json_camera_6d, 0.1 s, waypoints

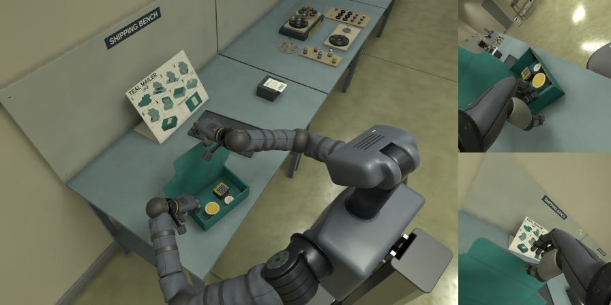R -107 -51 1115, -30 31 90, -61 -79 7, 30, tips 15 24 124, 21 69 126, 4 69 125, -12 70 122, -28 72 109. L -153 244 1172, -4 57 82, -74 54 -41, 40, tips 14 -19 124, 21 -74 125, 4 -74 125, -13 -75 121, -27 -77 109. Base. Camera 1152, -1 -63 -77
{"right": {"position": [-0.107, -0.051, 1.115], "rotation": [-0.735, 0.529, -0.425, -0.607, -0.792, 0.066], "gripper": 0.030, "thumb": [0.015, 0.024, 0.124], "index": [0.021, 0.069, 0.126], "middle": [0.004, 0.069, 0.125], "ring": [-0.012, 0.070, 0.122], "little": [-0.028, 0.072, 0.109]}, "left": {"position": [-0.153, 0.244, 1.172], "rotation": [0.676, 0.621, -0.396, -0.736, 0.540, -0.410], "gripper": 0.040, "thumb": [0.014, -0.019, 0.124], "index": [0.021, -0.074, 0.125], "middle": [0.004, -0.074, 0.125], "ring": [-0.013, -0.075, 0.121], "little": [-0.027, -0.077, 0.109]}, "base": [0.000, 0.000, 0.000]}

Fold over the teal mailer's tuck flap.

{"right": {"position": [-0.108, -0.045, 1.125], "rotation": [-0.734, 0.530, -0.425, -0.609, -0.791, 0.066], "gripper": 0.028, "thumb": [0.015, 0.025, 0.124], "index": [0.021, 0.067, 0.126], "middle": [0.004, 0.067, 0.125], "ring": [-0.012, 0.068, 0.122], "little": [-0.028, 0.070, 0.109]}, "left": {"position": [-0.154, 0.250, 1.178], "rotation": [0.677, 0.619, -0.399, -0.734, 0.530, -0.424], "gripper": 0.042, "thumb": [0.015, -0.019, 0.124], "index": [0.021, -0.078, 0.126], "middle": [0.004, -0.074, 0.125], "ring": [-0.013, -0.075, 0.121], "little": [-0.028, -0.077, 0.109]}, "base": [0.000, 0.000, -0.001]}
